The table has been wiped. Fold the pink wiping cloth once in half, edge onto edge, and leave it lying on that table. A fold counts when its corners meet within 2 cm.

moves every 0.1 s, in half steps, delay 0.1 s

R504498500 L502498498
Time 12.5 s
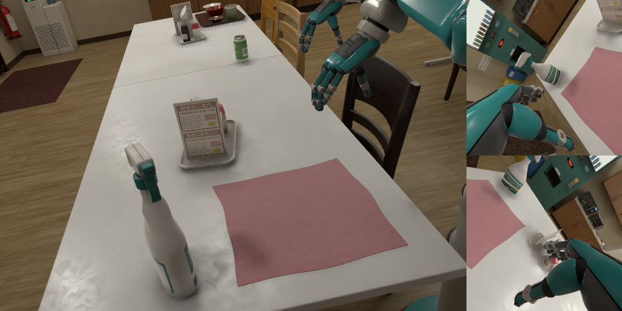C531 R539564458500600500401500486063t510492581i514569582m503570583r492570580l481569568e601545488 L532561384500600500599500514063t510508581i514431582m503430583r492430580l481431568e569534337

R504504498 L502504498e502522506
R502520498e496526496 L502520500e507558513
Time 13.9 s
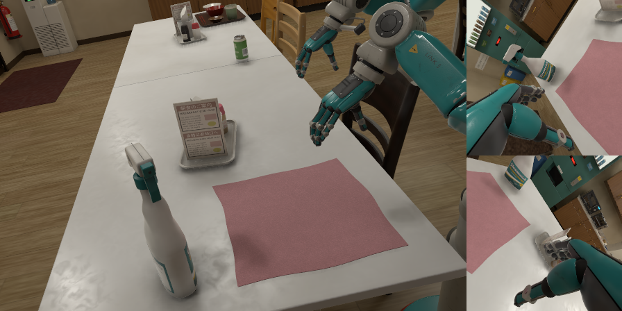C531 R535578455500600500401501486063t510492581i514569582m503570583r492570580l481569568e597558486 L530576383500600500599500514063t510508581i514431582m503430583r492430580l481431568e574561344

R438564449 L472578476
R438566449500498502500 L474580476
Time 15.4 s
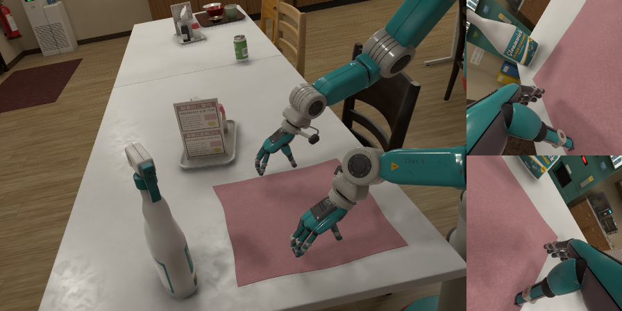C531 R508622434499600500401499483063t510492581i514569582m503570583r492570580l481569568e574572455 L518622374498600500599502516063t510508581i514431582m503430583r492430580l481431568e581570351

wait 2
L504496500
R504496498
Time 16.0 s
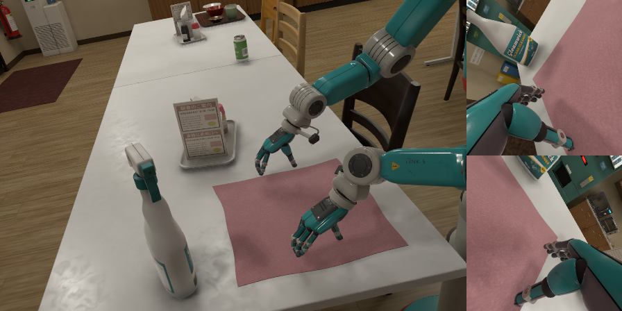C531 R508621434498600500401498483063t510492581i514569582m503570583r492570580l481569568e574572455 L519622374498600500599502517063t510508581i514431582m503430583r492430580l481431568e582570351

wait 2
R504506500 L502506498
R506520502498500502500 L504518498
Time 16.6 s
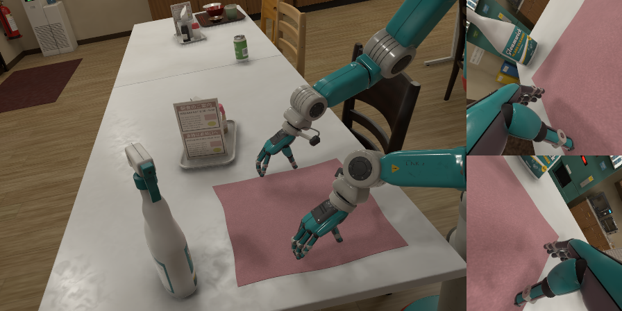C531 R508623434498600500401498483063t510492581i514569582m503570583r492570580l481569568e575572455 L519623374498600500599502517063t510508581i514431582m503430583r492430580l481431568e582570351

R504518500 L502518500
R504510500 L502510500
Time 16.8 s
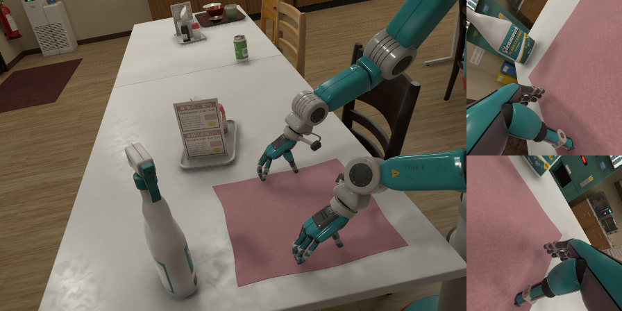C531 R508627434498600499401498483063t510492581i514569582m503570583r492570580l481569568e574573454 L519626374498600500599502517063t510508581i514431582m503430583r492430580l481431568e582571353

R502504500 L502504500
R502502500 L504502500
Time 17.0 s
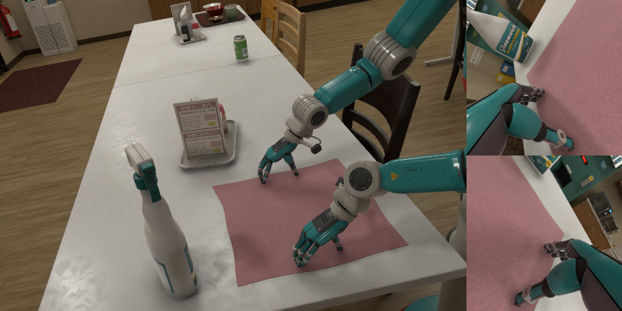C531 R508628434498600499401498483063t510492581i514569582m503570583r492570580l481569568e574573453 L519628374498600500599502517063t510508581i514431582m503430583r492430580l481431568e581571354

R504504500 L504504498
hold
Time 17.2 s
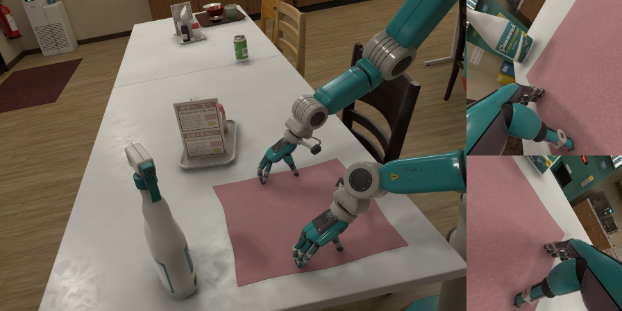C531 R508628434498600499401498483063t510492581i514569582m503570583r492570580l481569568e574572453 L519628374497600500599503516063t510508581i514431582m503430583r492430580l481431568e581571354

hold
L502502500
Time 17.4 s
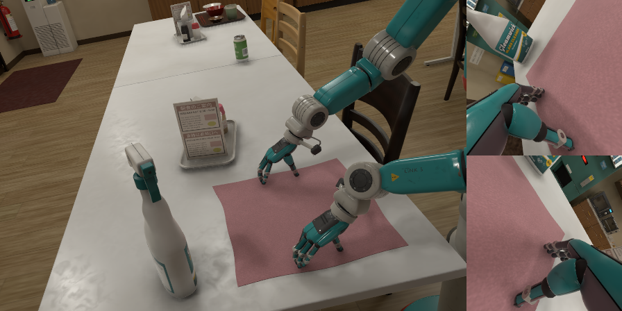C531 R508628434498600499401498484063t510492581i514569582m503570583r492570580l481569568e574572453 L519628374497600500599503516063t510508581i514431582m503430583r492430580l481431568e581571354

hold
Rt500501500
hold
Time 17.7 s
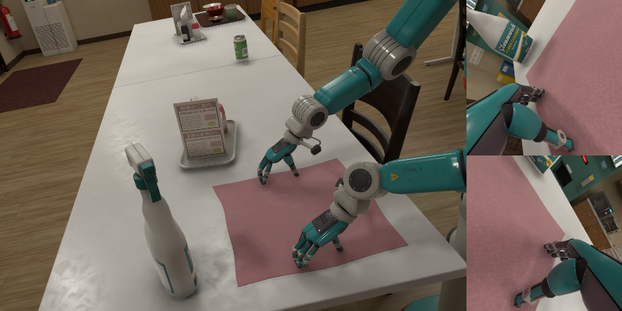C531 R508628434498600499401498484063t510492581i514569582m502570583r492570580l481569568e573572453 L518628374498600500599502516063t510508581i514431582m503430583r492430580l481431568e581571355

Rt500506501i500496501m500495500r500495500l500497502 Lt500495501i500504501m500505500r500505500l500503502
Rt500509501 Li500505501
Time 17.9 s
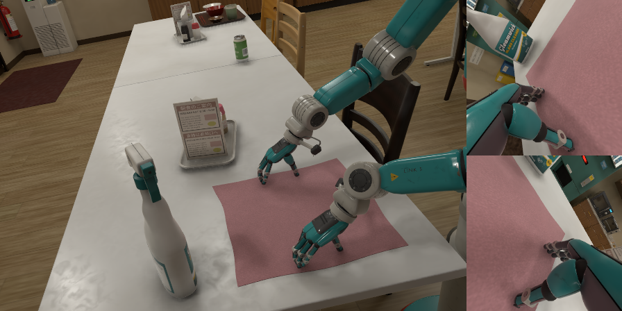C531 R508628434498600499401498484063t510491581i514569582m502570582r492570580l481569568e573572453 L518628374497600500599503516063t510508581i514431582m503431582r492430580l481431568e581571355

Rt500510501i500494500m500494500r500495500l500496502 Lt500494501i500506500m500506500r500505500l500504502
Ri500495500m500494500r500495500l500496502 L504504498t500492501i500505500m500506500r500505500l500504502
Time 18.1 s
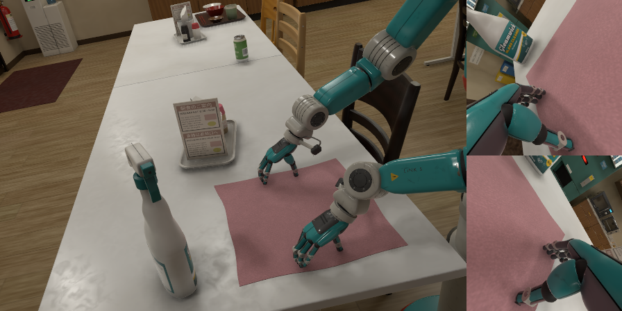C531 R508628434498600499401498484062t510495581i514566583m502567582r492566580l481566569e573572453 L519628374497600500599503516063t510508581i514434583m503434582r492434580l481434569e581571355

R502504500t500507501i500496500m500494501r500495500 Lt500492501i500505500m500506501r500505500
Rt500507500i500495500m500494500r500495500l500497501 Lt500492501i500505500m500506501r500505500l500503501
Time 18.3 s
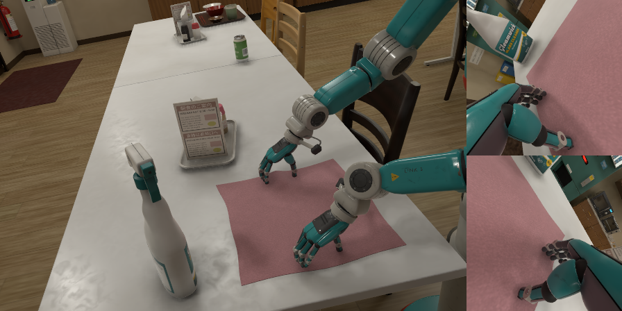C531 R509628434498600499401498484055t510498582i514562583m503563582r492562580l481563570e573572453 L519628374497600500599503516059t510506581i514437583m503436582r492437580l481437570e581571355

R502502500i500495500m500495500r500495500l501496501 Lt500492501i500505500m500506501r500505500l500504501
Ri500496500m500495500r500495500l500496501 L502504500i500505500m500505500r500505500l500504501
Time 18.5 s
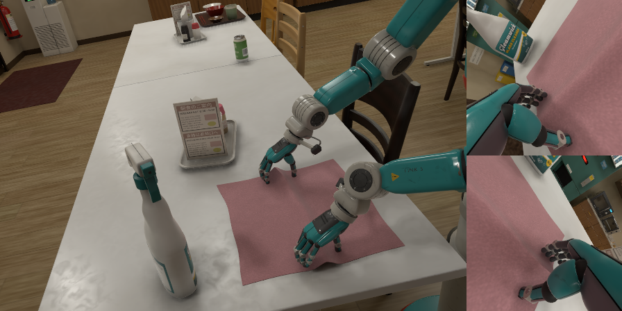C531 R508628434498600499401498483051t509499582i514559583m503561582r492559580l481561571e573572452 L519628374497600500599503516054t510504582i514441583m503438583r492441580l481439571e581571355

R502504500t501507500i500495500m500495500r500495500l500493501 Lt500493500i500505500m500505500r500505500l500507501
Rt501507500i500495500m500495500r500495500l500493500 L504502500i500505500m500505500r500505500l500507500
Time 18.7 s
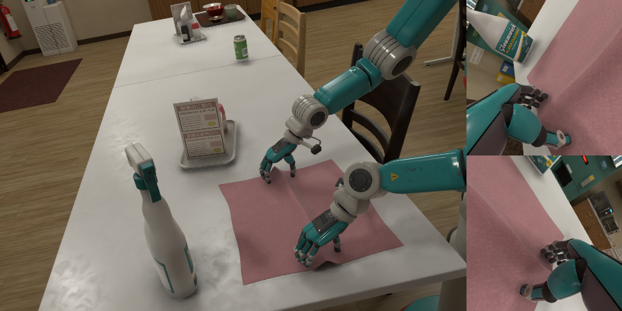C531 R508628434498600499401498483046t509501582i514557583m503558582r492556580l482558572e573572453 L518628374498600500599502517051t509503582i514444583m503440582r492444580l481442572e581571355

R502502500i500495500m500495500r500495500 Lt500493500i500505500m500505500r500505500
Rt501507501i500495500m500495501r500495500l500495500 Lt500493500i500505500m500505500r500505500l500505500
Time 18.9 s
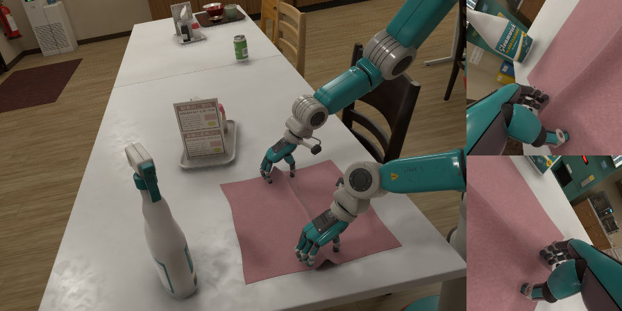C531 R508628434498600499401498483041t509503582i514553583m503555582r492553580l482553572e573572452 L519628374498600500599502517044t510499582i514447583m503443582r492447580l481447572e581571355

Rt500507501i500495500m500495501r500495500l500494500 Lt500493500i500505500m500505500r500505500l500506500
Ri500495500m500495500r500495500l500494500 Lt501493500i500505500m500505500r500505500l500506500
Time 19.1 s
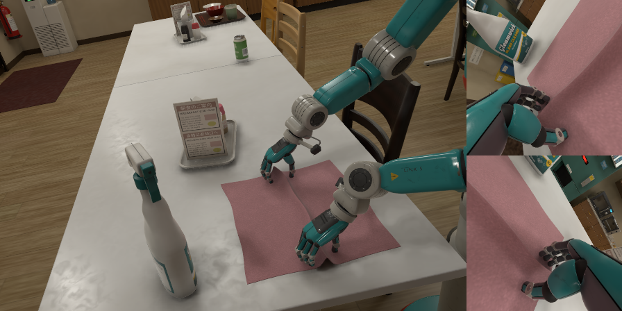C531 R508628434498600499401498483037t510504582i514551583m503552583r492550580l482550572e573572452 L519628374498600500599502517040t509497582i514450583m503446582r492450580l481450572e581571355

Ri500495500m500494500r500495500l500495500 L504504498t501493500i500505500m500505500r500505500l500505500
Ri500494500m500494500r500495500l500495500 Lt501493501i500505500m500505500r500505500l500505500
